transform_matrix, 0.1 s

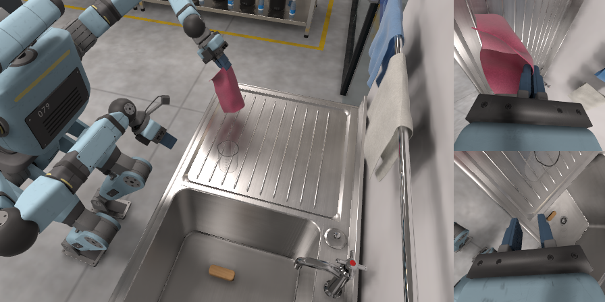R 566 -49 1055, 59 24 -77, 74 -54 40, 31. L 649 297 1118, 70 -12 -71, 71 -1 70, 2. Camera 944 -663 1831, -19 62 -76, 96 29 0
right matrix: 0.318 0.741 0.591 0.566 0.805 -0.540 0.245 -0.049 0.501 0.398 -0.769 1.055; gripper: 0.031
left matrix: 0.094 0.711 0.697 0.649 0.993 -0.013 -0.121 0.297 -0.077 0.703 -0.706 1.118; gripper: 0.002

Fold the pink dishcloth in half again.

right matrix: 0.324 0.745 0.582 0.572 0.717 -0.595 0.362 0.008 0.617 0.300 -0.728 1.072; gripper: 0.033
left matrix: 0.163 0.784 0.599 0.656 0.975 -0.034 -0.221 0.288 -0.153 0.619 -0.770 1.120; gripper: 0.000
